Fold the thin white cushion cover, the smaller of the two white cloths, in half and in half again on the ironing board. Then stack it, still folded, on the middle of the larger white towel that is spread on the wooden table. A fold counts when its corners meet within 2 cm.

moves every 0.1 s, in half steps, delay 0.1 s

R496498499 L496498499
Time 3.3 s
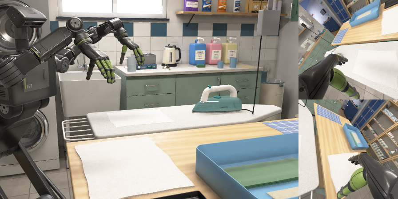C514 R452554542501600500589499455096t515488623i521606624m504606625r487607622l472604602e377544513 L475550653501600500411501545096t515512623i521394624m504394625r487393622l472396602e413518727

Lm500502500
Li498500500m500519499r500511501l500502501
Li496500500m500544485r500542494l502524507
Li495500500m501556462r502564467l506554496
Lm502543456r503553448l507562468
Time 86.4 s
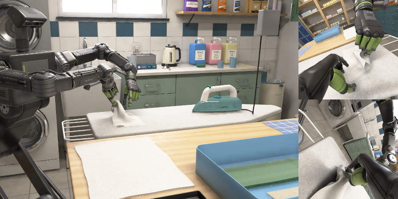C514 R455600623540590517462500593000t515540623i517554624m507545563r490543556l478542551e397560540 L471605641479594474458515589039t515491624i515416625m507457574r490460566l479461560e424543729

R499526514
R500526512
R497524507
R493522505
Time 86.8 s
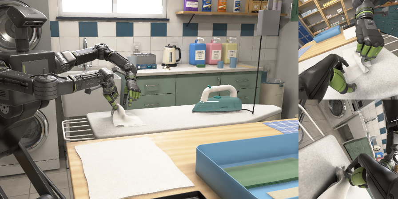C514 R456607626540590517462500593000t515540623i517554624m507545563r490543556l478542551e397564542 L472605641479594474458515589039t515491624i515416625m507457574r490460566l479461560e424543729

R491520502
R491520502
R491522502
R493520503e500502502
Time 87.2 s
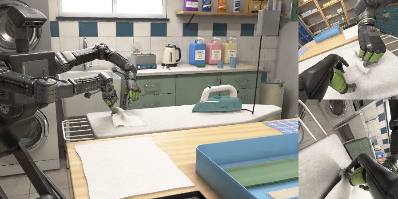C514 R454612627540590517462499593000t515540623i517554624m507545563r490543556l478542551e397567542 L471605641479594474458515589039t515491624i515416625m507457574r490460566l479461560e424543729

R496512501e500500502
hold
hold
hold
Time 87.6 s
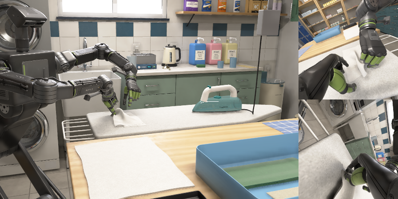C514 R454614627540590517462499593000t515540623i517554624m507545563r490543556l478542551e397567542 L471605641479594474458515589039t515491624i515416625m507457574r490460566l479461560e424543729

hold
Rt503516494
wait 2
L497502485511504498500
L497506471519506496500
L497508463523506494500
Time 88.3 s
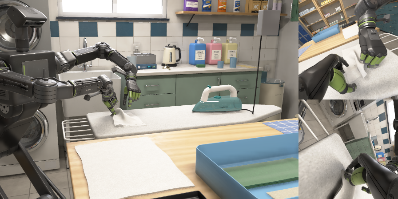C514 R454614628540590517462500593000t515540623i517554624m507545563r490543556l478542551e397567542 L472605640480596479459511591039t515491624i515416625m507457574r490460566l479461560e425541727

L497508465523504496500
L497508471516502499500
L496510479510502500500
L495510483508500502500
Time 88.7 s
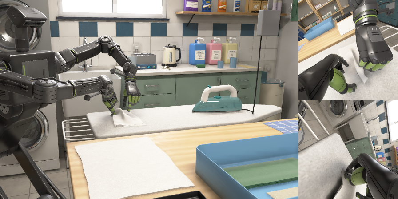C514 R454614627540590517462499593000t515540623i517554624m507545563r490543556l478542551e397567542 L472608633481598494462498592039t515491624i515416625m507457574r490460566l479461560e433531716

L496510481506500503500
L496510479506500503500
R496498497 L496510479506500501500
L494504487
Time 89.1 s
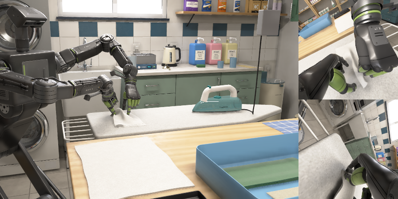C514 R454614627540590517462500593000t515540623i517554624m507545563r490543556l478542551e397567542 L471611629479598499462493592039t515491624i515416625m507457574r490460566l479461560e436528709

hold
hold
hold
L498498500
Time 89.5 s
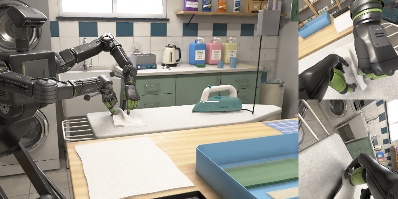C514 R454614627540590517462500593000t514540623i517554624m507545563r490543556l478542551e397567542 L471611629479598500462492592039t515491624i515416625m507457574r490460566l479461560e437527707

hold
hold
L500498500
hold
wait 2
